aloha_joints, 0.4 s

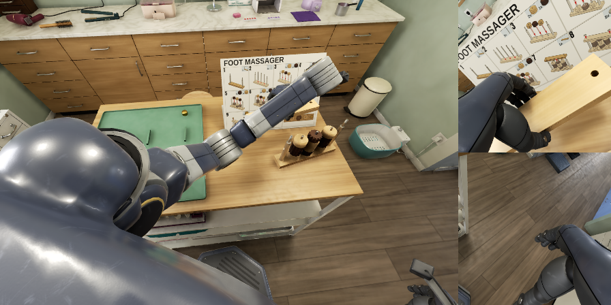R joints 35 -11 0 136 0 -100 0, 277 -329 939, -17 12 -98, 80 -56 -21, 96, tips 15 -12 123, 21 106 124, 4 106 125, -13 107 122, -28 104 102. L joints -1 56 -29 69 -11 -108 67, 617 150 1037, 0 0 -100, -63 -77 0, 51, tips 15 -13 124, 21 -78 125, 4 -79 125, -12 -79 122, -28 -74 109. Torso joints 647. Base. Head 33 56. Camera 93 39 1497, 47 31 -83, 55 -83 0
[-0.013, 0.982, -0.514, 1.206, -0.194, -1.893, 1.169, 0.53, 0.015, -0.013, 0.124, 0.021, -0.078, 0.125, 0.004, -0.079, 0.125, -0.012, -0.079, 0.122, -0.028, -0.074, 0.109, 0.618, -0.186, -0.001, 2.368, 0.001, -1.744, -0.001, 1.00, 0.015, -0.012, 0.123, 0.021, 0.106, 0.124, 0.004, 0.106, 0.125, -0.013, 0.107, 0.122, -0.028, 0.104, 0.102, 0.647, 0.000, 0.000, 0.000, 0.584, 0.970]

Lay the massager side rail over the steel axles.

[-0.224, 1.186, -0.515, 0.902, -0.165, -1.890, 1.318, 0.37, 0.015, -0.036, 0.120, 0.021, -0.066, 0.123, 0.004, -0.070, 0.123, -0.012, -0.076, 0.121, -0.028, -0.074, 0.109, 0.619, -0.184, 0.000, 2.371, 0.003, -1.749, -0.002, 1.00, 0.015, -0.012, 0.123, 0.021, 0.106, 0.124, 0.004, 0.106, 0.125, -0.013, 0.107, 0.122, -0.028, 0.104, 0.102, 0.647, 0.000, 0.000, 0.000, 0.583, 0.969]
